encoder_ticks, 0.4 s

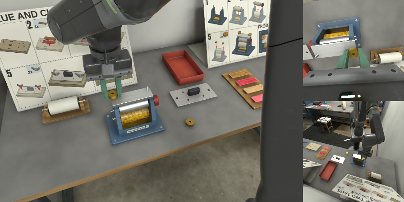R joints -5 38 82 0 60 29, 582 -11 133, 0 0 -100, 41 91 0, 25. Torso joints 482. Base. Camera 210 187 535, 50 -47 -72, -66 -75 2
1987,2476,2984,2053,2725,2384,25,482,0,0,2048

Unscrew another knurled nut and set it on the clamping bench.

1987,2475,2981,2052,2733,1823,0,482,0,0,2048
